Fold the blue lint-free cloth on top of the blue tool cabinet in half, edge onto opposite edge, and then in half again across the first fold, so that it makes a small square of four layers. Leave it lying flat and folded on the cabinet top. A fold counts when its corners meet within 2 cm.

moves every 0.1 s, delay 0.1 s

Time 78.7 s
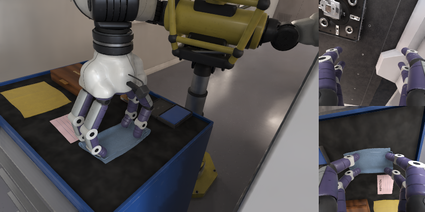C533 R478598362501600500428500430089t529445734i529560734m471560734r471444734e444520475 L724571350500600500409500540202t529617735i529383734m471383734r471617734e761501461

R500506501t500494500i500508500m500509500r500495500
R500505502m500508501r500495500
hold
Ri500503501r500496500
Rt500501500m500503500r500501500
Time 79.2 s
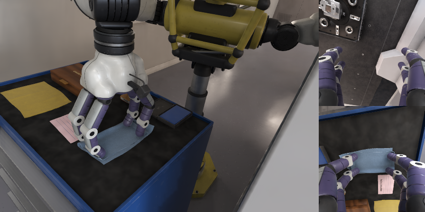C533 R479598363501600500428501430102t529439734i529566734m471565735r471439734e443519475 L724571350500600500409500540202t529617735i529383734m471383734r471617734e761501461

Rt500505500i500492500m500493500r500508500
Rt500510499i500484499m500485499r500516499
R500505501t500513498i500479498m500479498r500520497
R501505501t500510499i500485499m500484499r500514498
Rt500507500
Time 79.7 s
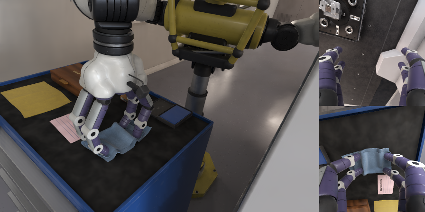C533 R479599363501600500428501430075t529451733i529551733m471550733r471455733e443519475 L724571350500600500409500541202t529617735i529383734m471383734r471617734e761501461

Rt500505501r500502501
Ri500499501
hold
Rt500501500m500500501
Rr500500501
Rt500498500i500501501m500502501r500497501
Rt500493501i500504501m500505501r500491501
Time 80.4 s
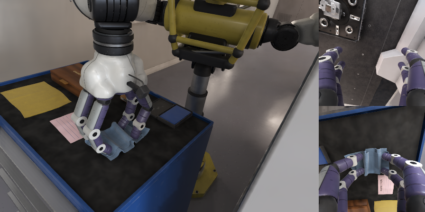C533 R479599363501600500428501430064t529457734i529547733m471545733r471459734e443520475 L724571350500600500409500540202t529617735i529383734m471383734r471617734e761501461

Rt500491501i500506501m500507501r500489501
Ri500507501m500508501r500489500
Rt500495500i500507501m500508501r500492500
Ri500506501m500507501
R499506500t500499500i500506502m500506502r500498501
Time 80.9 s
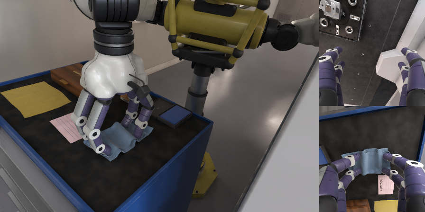C533 R479598363501600501428501430078t529447735i529551734m471551734r471446734e444520475 L724571350500600500409500540202t529617735i529383734m471383734r471617734e761501461

Rt500495500i500511502m500511502r500496501
Ri500512501m500511501r500497500
Rt500496500i500511501m500511501r500497500
Rm500508501
Rt500495500i500510501m500511501r500493500
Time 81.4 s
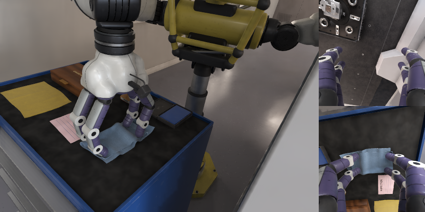C533 R479598363501600500428501430092t529442735i529560735m471560734r471442735e443519475 L724571350500600500409500540202t529617735i529383734m471383734r471617734e761501461

R498506501i500510500r500493500
Rr500493500
Ri500505500m500505500
R500506501t500497500i500505500m500507500r500494500
R501506501i500504500m500506500
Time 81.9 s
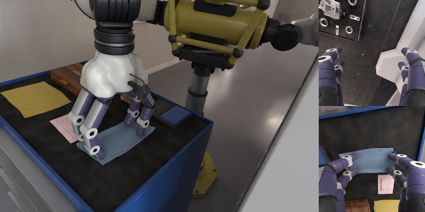C533 R479598363500600500428500430105t529438735i529568735m471567735r471436735e443519475 L724571350500600500409500540202t529617735i529383734m471383734r471617734e761501461

R501506502t500495500i500506500m500508500r500492500
R501506502i500504500
R502506503t500494500i500506500m500509500r500491499
R502506503t500496500r500492499
R502506503t500494500i500507500m500510500r500490499
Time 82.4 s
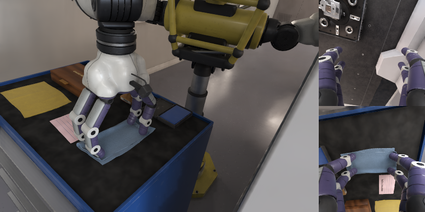C533 R480598364500600500428500430117t529431735i529574734m471573734r471428734e443519476 L724571350500600500409500540202t529617735i529383734m471383734r471617734e761501461

R502506502r500493500
R502506502t500493500i500507500m500509500r500493500
R502506503t500494500i500506501r500494501
R502506503t500492500i500508501m500509501r500492501
R502506502t500493500
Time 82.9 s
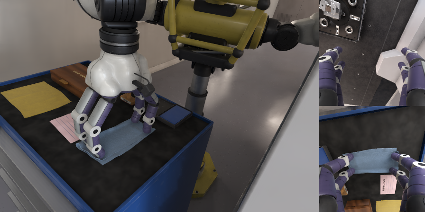C533 R481599365500600500428500430131t529424735i529580734m471580734r471421734e442519476 L724571350500600500409500540202t529617735i529383734m471383734r471617734e761501461

R502506503t500490500i500511500m500513500r500487500
R503506504t500487500i500519499m500521499r500478499
R504506504t500490500i500519499m500522498r500476498
Ri500515499m500520498r500479498
R500505501i500506499r500502500
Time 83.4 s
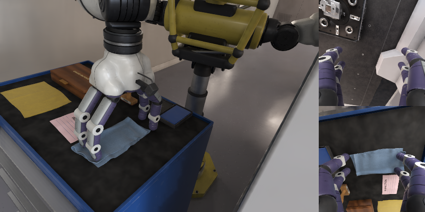C533 R483599367500600500428500430168t529408735i529600734m471601734r471399734e441518477 L724571350500600500409500540202t529617735i529383734m471383734r471617734e761501461

Ri500501500m500501499r500509501
Ri500496500m500497500r500510501
R500500500500500500500t500494500i500500501m500501500r500500501
R500496500501500500500i500499501m500500501r500497501
R499492501502501498500i500499501m500497501r500496501
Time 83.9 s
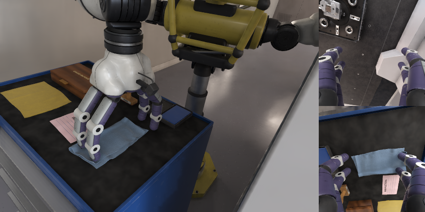C533 R483599367500600499429500430174t529404735i529603734m471605733r471403734e440518477 L724571350500600500409500541202t529617735i529383734m471383734r471617734e761501461

R500486501501501499500i500496501m500494501r500499500
R499482501499500501500i500496501m500494501
R501480500
R500481500i500498500
R500490500
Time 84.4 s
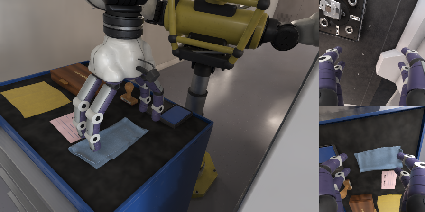C533 R483590367501600499428500430174t529401735i529600735m471599734r471401735e441515478 L724571350500600500409500540202t529617735i529383734m471383734r471617734e761501461

R500497500
hold
hold
R499500500t500510500i500490500m500489500r500511500
R498501499500499501500t500511500i500488500m500487500r500512500
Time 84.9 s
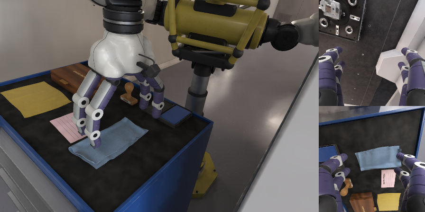C533 R483588367501600500428500430172t529401735i529599735m471599734r471401735e442514477 L724571350500600500409500540202t529617735i529383734m471383734r471617734e761501461

R496502497t500510500i500488500m500488500r500512500
R496502496500499500500t500506500i500488500m500487500r500512500
R496502496500498500500i500495500m500494500r500505500
R496502497500498500500t500504500i500495500m500494500r500505500
R496502496500498500500t500507500i500496500m500497500r500504500e503499499
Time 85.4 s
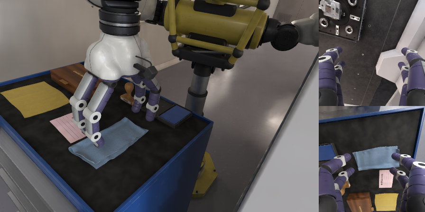C533 R481589365500600500430500428142t529414735i529582735m471581734r471418735e443515477 L724571350500600500409500540202t529617735i529383734m471383734r471617734e761501461

R496502496500498500500t500499500i500494500m500494500r500506500
R496502497t500508500i500481500m500481500r500519500
R495503497499499501500t500500499i500498500m500498500r500502500
R495502496499498501500t500512500i500489500m500489500r500511500
R496502496500498500500t500501500i500509500m500510500r500491500
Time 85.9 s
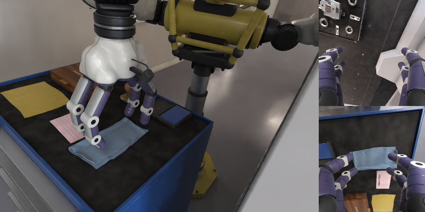C533 R478591363500600500432500426124t529421734i529571735m471570734r471430735e444516476 L724571350500600500409500540202t529617735i529383734m471383734r471617734e761501461

R497501497i500507500r500493500
R497502498500499500500t500496500
R498504499
R500507500t500497500i500503500m500503500r500497500
R501509500t500498500
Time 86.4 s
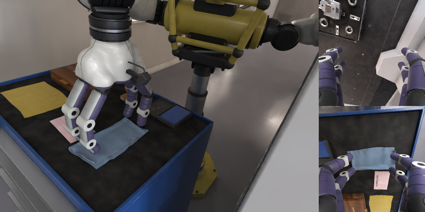C533 R477592362500600500434501425130t529422735i529578735m471578734r471422735e445518475 L724571350500600500409500540202t529617735i529383734m471383734r471617734e761501461

R500509500t500496500i500505500m500505500r500495500
R499507500
R499506500t500495500i500505500m500505500r500495500
R500505500t500496500i500504500m500504500r500496500
R500504500t500496500i500504500m500504500r500496500
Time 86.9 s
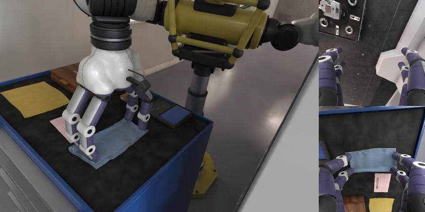C533 R477596362500600500434500425142t529416735i529583735m471583735r471417735e444520475 L724571350500600500409500540202t529617735i529383734m471383734r471617734e761501461

R500503500t500496500i500505500m500505500r500495500
R500503500t500496500
R500503500t500495500i500506500m500506500r500494500
R500503500t500496500
Rt500495500i500505500m500505500r500495500
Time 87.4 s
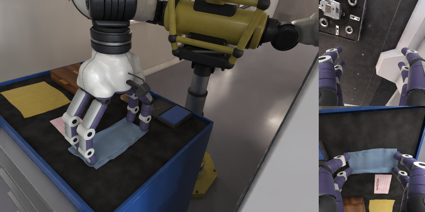C533 R477598362500600500434500425155t529410735i529590735m471590735r471410735e443521475 L724571350500600500409500540202t529617735i529383734m471383734r471617734e761501461

hold
hold
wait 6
R500501500
R500503500
R500504500
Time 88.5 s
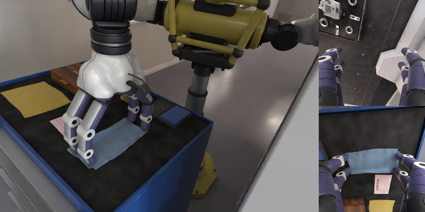C533 R477598362500600500434500425162t529406735i529593735m471593735r471407735e443521475 L724571350500600500409500540202t529617735i529383734m471383734r471617734e761501461

R500504500
R500504500
hold
R500504500
Ri500500499r500500499
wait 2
Rm500501500
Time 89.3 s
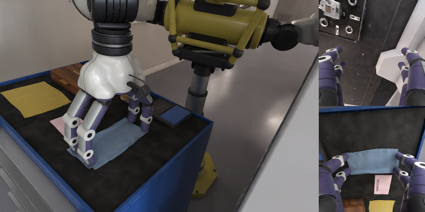C533 R477599362499600500434499425163t529406735i529594734m471594735r471406734e443521475 L724571350500600500409500540202t529617735i529383734m471383734r471617734e761501461

Rt500501499
hold
hold
R500504500i500500501r500500501
Rt500500501
hold
hold
hold
Rr500499500
Rm500499500
R500504500
Ri500499500
hold
hold
hold
Rt500499499
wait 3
Rt500501501
hold
Rm500500501
hold
hold
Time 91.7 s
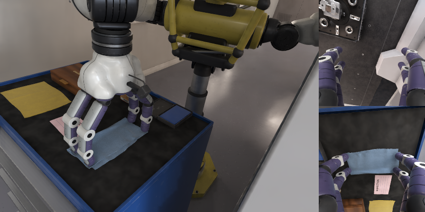C533 R477599362499600500434499425162t529406735i529594735m471594735r471406735e443521475 L724571350500600500409500540202t529617735i529383734m471383734r471617734e761501461

hold
Rm500499500
hold
hold
hold
hold
hold
Rt500500499
hold
hold
hold
Rt500500501
hold
hold
hold
R500504500r500501500
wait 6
Rt500500499
Rm500499500
hold
hold
Rt500500501
hold
hold
hold
R500497500500500500500i500501500m500500501r500500501
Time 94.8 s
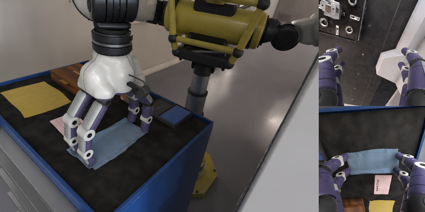C533 R477599362499600500434499425162t529406735i529594735m471594734r471406734e443521475 L724571350500600500409500540202t529617735i529383734m471383734r471617734e761501461

R500493500m500500501
R500487500501500499500m500501500
R500482500r500500499
R500480500r500500499
R500482500
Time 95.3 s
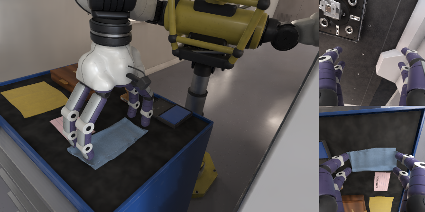C533 R477593362500600500434500425163t529406735i529594735m471594735r471406735e444519475 L724571350500600500409500540202t529617735i529383734m471383734r471617734e761501461

R500490500
hold
R500501500
hold
R501499500t500506500i500494500m500494500r500507500
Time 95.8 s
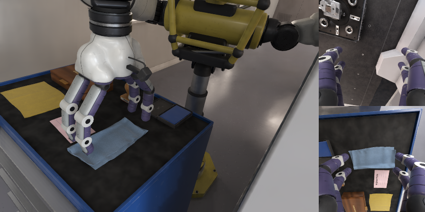C533 R477589362500600500434500425163t529406735i529594735m471594735r471406734e446518475 L724571350500600500409500540202t529617735i529383734m471383734r471617734e761501461

R504500497t500512500i500488500m500488500r500513500
R508500495499499499500i500488500m500488500r500513500
R511501492499498499500t500507500i500488500m500488500r500506500
R513501491499498499500t500504500i500495500m500495500r500506500e513500494
R514501491499498499500t500503500i500496500m500495500
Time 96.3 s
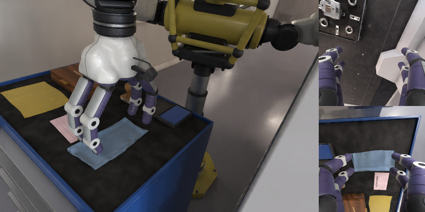C533 R481589360502600500436501424137t529418735i529580734m471580735r471418734e448518474 L724571350500600500409500540202t529617735i529383734m471383734r471617734e761501461

R513501491499497499500t500496500i500496500m500496500r500505500
R513501491499497498500t500505500i500482500m500482500r500517500
R513502490498497498500t500501500i500497500m500497500r500503500
R514503490498497498500t500514500i500487500m500487500r500514500
R512503492498496498500t500501500i500509500m500509500r500491500
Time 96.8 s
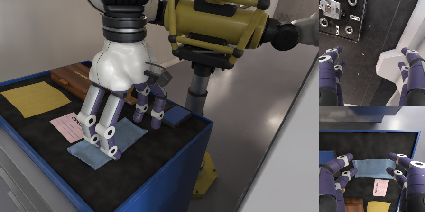C533 R488590355505600499440502420123t529422735i529570735m471569735r471430734e456520470 L724571350500600500409500541202t529617735i529383734m471383734r471617734e761501461

R509504494498496498500
R504507496498497498500
R501511498
R500513499499499499500
R500511500
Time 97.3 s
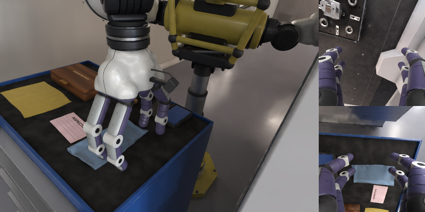C533 R492593353508600497444502417128t529423735i529577735m471577735r471423734e457523469 L724571350500600500409500540202t529617735i529383734m471383734r471617734e761501461

R500507500
hold
hold
hold
R500501500
R500503500
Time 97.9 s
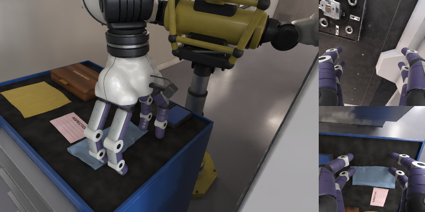C533 R492596353509600497444502417129t529423735i529577735m471577735r471423734e455525469 L724571350500600500409500540202t529617735i529383734m471383734r471617734e761501461

R500505500
R500506500
R501506500
R501506500m500501500
hold
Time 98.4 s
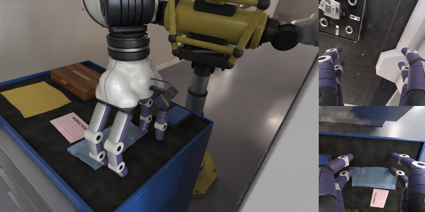C533 R492598353508600496444501417129t529423735i529577735m471577734r471423734e455526469 L724571350500600500409500540202t529617735i529383734m471383734r471617734e761501461

R500505500
hold
R500505500m500501501
hold
Rm500502501
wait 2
R500501500500500500500t500498500i500502500m500504501r500498501
hold
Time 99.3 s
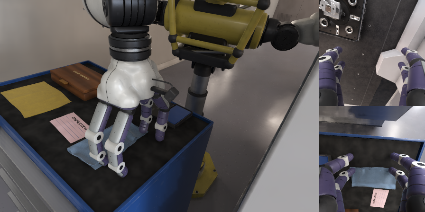C533 R492598352507600496444500417129t529423735i529577735m471577734r471423734e455525469 L724571350500600500409500540202t529617735i529383734m471383734r471617734e761501461

Rt500497500i500504500m500505500r500495501
Rm500502500
Rm500501499r500496500
R500501500
Rt500497500i500502500m500503499r500495499
Rr500495499
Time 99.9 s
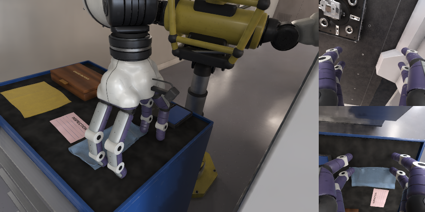C533 R492598352507600496444500417135t529420735i529581735m471580735r471419735e455525469 L724571350500600500409500540202t529617735i529383734m471383734r471617734e761501461

Rm500504500
hold
Ri500501500m500504500r500499500
R500498500501500499500r500501500
R500494500501500498500i500501500m500502500r500502500
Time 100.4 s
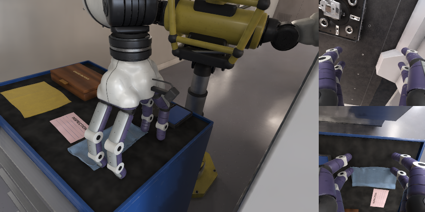C533 R492598352507600496444500417140t529417735i529582735m471584734r471415734e454525469 L724571350500600500409500540202t529617735i529383734m471383734r471617734e761501461

R500489500m500499500
R500484500
R500480500
R500484500
R500493500
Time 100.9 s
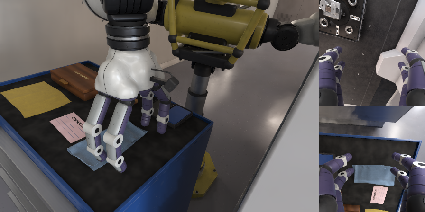C533 R492591353509600496444502417140t529417735i529583735m471585734r471416734e456523469 L724571350500600500409500540202t529617735i529383734m471383734r471617734e761501461

hold
hold
hold
R499500501t500511500i500489500m500487501r500513501
R498500501
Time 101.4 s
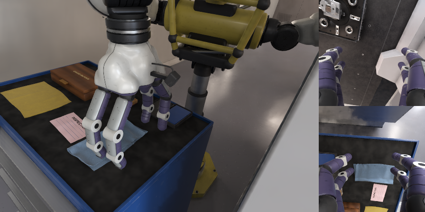C533 R492590353509600497444502417140t529417735i529583735m471585734r471416734e457523469 L724571350500600500409500540202t529617735i529383734m471383734r471617734e761501461

R496500502501501501500i500488500m500488500r500512500
R495500503t500504500i500488500m500489500r500511500
R495500503t500503500i500488500m500489500r500511500
R495500503500501501500t500504500i500488500m500488500r500512500
R494500502t500510500i500488500m500488500r500512500
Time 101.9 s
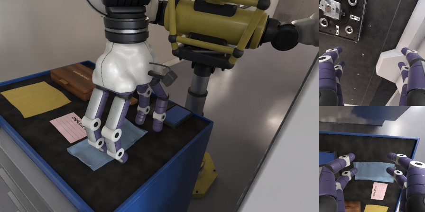C533 R490590354508600497444502418111t529429735i529565735m471567735r471434735e456522470 L724571350500600500409500540202t529617735i529383734m471383734r471617734e761501461

R495500502501501501500t500511500i500488500m500488500r500512500
R495501503501501501500t500512500i500488500m500488500r500512500
R495501503t500512500i500488500m500488500r500512500
R494500503500501501500t500512500i500489500m500488500r500511500
R494499503t500513500i500494500m500494500r500506500e497496501
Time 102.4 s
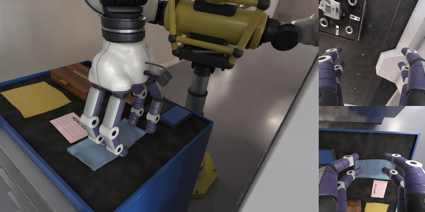C533 R487590355506600497442501419078t529444735i529548735m471549735r471452735e454522470 L724571350500600500409500540202t529617735i529383734m471383734r471617734e761501461

R495500503501501500500t500501499i500498499m500498499r500502499e499496501
R495500503501501500500t500507498i500489497m500489497r500511497
R495500503501502501500t500505500i500499500m500498500r500501500
R495500503t500511499i500489498m500489498r500511498
R495500503500501501500t500517496i500480494m500479494r500520494
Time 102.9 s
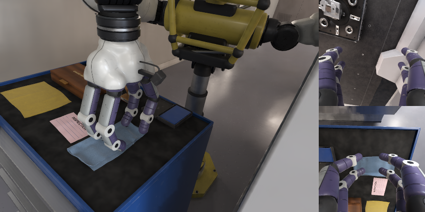C533 R484590356504600498440501420054t529457734i529536733m471537733r471463733e452521471 L724571350500600500409500540202t529617735i529383734m471383734r471617734e761501461

R495500503t500499500i500504501m500503501r500497501
R495500503501501501500
R495500502m500516504
R495500502501501501500t500497501
R494500503
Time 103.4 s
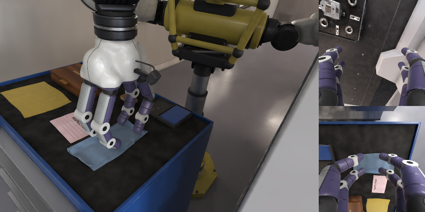C533 R481590358503600499439501421054t529460734i529539734m471538734r471461734e450520472 L724571350500600500409500540202t529617735i529383734m471383734r471617734e761501461

R495500503500501501500r500499500
R495500503500501501500
R495500503501501501500
R494500503
R495500503500501500500
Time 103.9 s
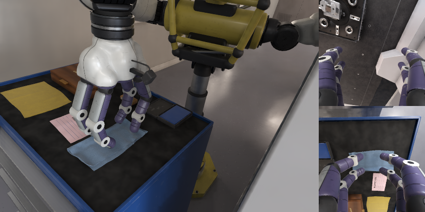C533 R479590359501600499437500422056t529459734i529540735m471541734r471460735e448520473 L724571350500600500409500540202t529617735i529383734m471383734r471617734e761501461

R495500503500502501500
R496500502
R498500501
hold
hold
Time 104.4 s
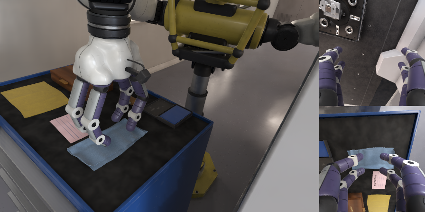C533 R476590360500600499436499424056t529459734i529541735m471541734r471460735e446520474 L724571350500600500409500540202t529617735i529383734m471383734r471617734e761501461

hold
hold
R500502500
R500509500
R500517500
R500519500
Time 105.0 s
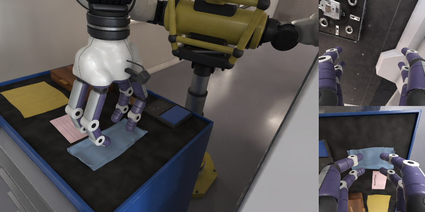C533 R476591360500600500436500424056t529459734i529541735m471541734r471460735e446520474 L724571350500600500409500540202t529617735i529383734m471383734r471617734e761501461

R499514500
R500510500
R500507500
R500507500
R500507500
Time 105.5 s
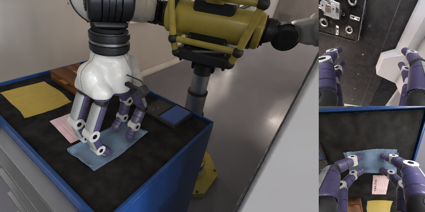C533 R476598360500600500436500423056t529459734i529541734m471541734r471460734e444524474 L724571350500600500409500540202t529617735i529383734m471383734r471617734e761501461

hold
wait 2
Rt500505500i500495500m500495500r500505500
Rt500503499i500495499m500495499r500505499
Rt500513496i500481495m500481495r500519495
Rt500522493i500468489m500469489r500531490
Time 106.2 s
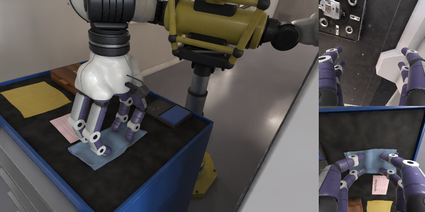C533 R476599360500600500436500423050t529462734i529538734m471538734r471463734e444524474 L724571350500600500409500540202t529617735i529383734m471383734r471617734e761501461

R499506500t500523492i500467488m500467488r500532488
Rt500518495i500476491m500476491r500524491
R499503500t500512497i500486496m500484495r500516495
R500504500t500511498i500488497m500484495r500517495
R500505500t500512497i500486496m500482494r500518494
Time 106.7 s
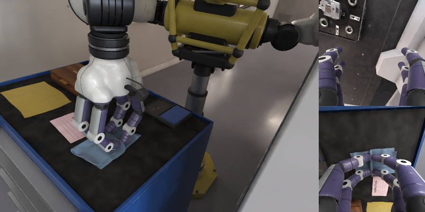C533 R476600360500600499436500423000t529484728i529509725m471513726r471487727e443525474 L724571350500600500409500540202t529617735i529383734m471383734r471617734e761501461

R499506500t500513497i500484495m500480493r500520493
R499507500t500514496i500483494m500479492r500521492
Rt500515495i500482493m500478491r500522491
Rt500516494i500480492m500477490r500523490
Ri500479491r500524489
